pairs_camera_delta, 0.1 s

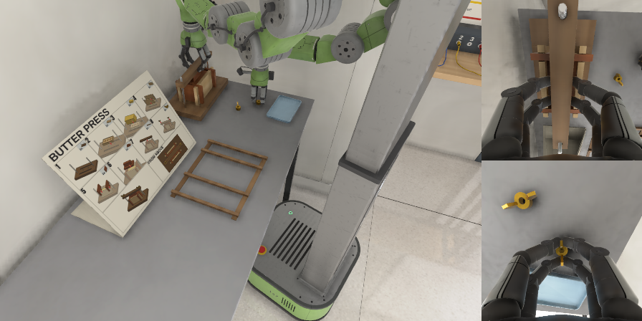R 74 -248 1314, 0 68 74, 18 -72 67, 0, tips 19 -6 145, 18 7 145, -18 7 145, -18 -6 145. L -174 -371 1256, 0 66 75, 93 27 -23, 25, tips 19 20 146, 18 -22 145, -18 -21 146, -18 20 145. Base. Camera 819, 0 -68 -74

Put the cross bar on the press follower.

R: position x=+0 y=+0 z=+0 rotation rx=+0.0 ry=+0.0 rz=+0.0 grip=+1 thumb thumb_x=+0 thumb_y=+28 thumb_z=-19 index index_x=+0 index_y=-41 index_z=-33 middle middle_x=+0 middle_y=-40 middle_z=-31 ring ring_x=+0 ring_y=+40 ring_z=-30 | L: position x=+0 y=+0 z=+1 rotation rx=+0.3 ry=+0.1 rz=-0.1 grip=-13 thumb thumb_x=+0 thumb_y=-3 thumb_z=-1 index index_x=+0 index_y=+5 index_z=-1 middle middle_x=+0 middle_y=+5 middle_z=-1 ring ring_x=+0 ring_y=-5 ring_z=-1
